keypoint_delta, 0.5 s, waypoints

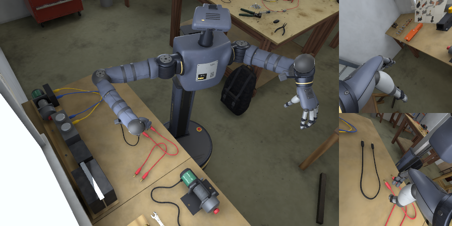R -107 1120 739, -5 100 2, 26 0 97, 30, tips 15 24 124, 23 70 125, 6 70 125, -10 40 66, -21 39 59. L 568 787 618, 0 100 0, -34 0 94, 96, tips 15 12 123, 21 -106 124, 4 -106 125, -13 -107 122, -28 -104 102. Base. Camera 1248, 4 79 61, 100 -5 0

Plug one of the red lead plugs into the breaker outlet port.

R498500501499500496501500505t500500500i500500500m500501500r500500500l500500500 L497500499500500500500500500 B500500515
